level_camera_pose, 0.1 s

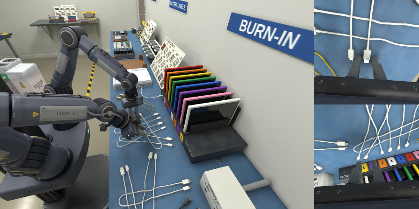R -53 493 409, 53 80 27, -23 -17 96, 22. L -130 592 622, 0 100 0, -86 0 -51, 26. Base. Camera 607, 1 64 77, 100 -1 0
R487623352553580527477483596022 L468648405500600500414500449026 B500500500

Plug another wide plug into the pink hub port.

L467648405499600500414500449023
